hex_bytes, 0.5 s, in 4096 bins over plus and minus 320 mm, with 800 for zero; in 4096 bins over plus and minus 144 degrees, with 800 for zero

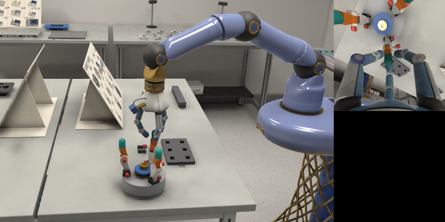R -18 546 1100, 1 100 2, -35 -2 93, 27, tips 0 -22 146, 19 10 146, -19 11 146. Base. Camera 1526, 2 39 92, 100 -4 0

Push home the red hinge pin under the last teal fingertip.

7FA7FF6F9800800800CB18007FA8058008008007FA800800800800800
